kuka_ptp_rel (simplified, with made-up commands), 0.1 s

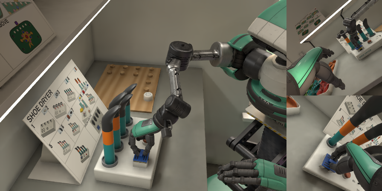R joints 114 17 -98 76 63 -94 101, 658 -74 101, 2 -1 -100, 74 -67 2, 7, tips 16 36 124, 24 57 125, 7 58 125, -10 43 56, -22 42 51. L joints 33 45 12 113 93 -66 -29, 553 246 201, 41 -46 -79, -52 59 -62, 96, tips 15 12 123, 21 -106 124, 4 -106 125, -13 -107 122, -28 -104 102. Torso joints 143. Base. Camera 1035 565 806, -43 -72 -54, -86 51 1

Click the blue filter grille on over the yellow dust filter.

R: PTP_REL {A1 -0.01, A2 -0.27, A3 -0.23, A4 -0.27, A5 -0.18, A6 -0.21, A7 -0.20}
R: GRIP(0.0)
